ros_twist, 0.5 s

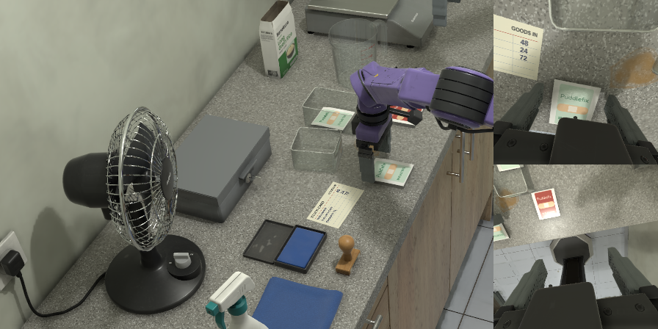R 473 -126 258, 0 0 -100, 0 -100 0, 94. L 541 164 32, 0 0 -100, 2 -100 0, 94. Camera 6 1448 1229, 43 -63 -64, -88 -45 -15

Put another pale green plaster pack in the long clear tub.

right_twist: {linear: {x: 0.000, y: 0.000, z: 0.000}, angular: {x: 0.00, y: 0.00, z: 0.00}}
right_gripper: {position: 0.094}
left_twist: {linear: {x: -0.002, y: 0.001, z: -0.018}, angular: {x: 0.00, y: 0.00, z: 0.00}}
left_gripper: {position: 0.094}
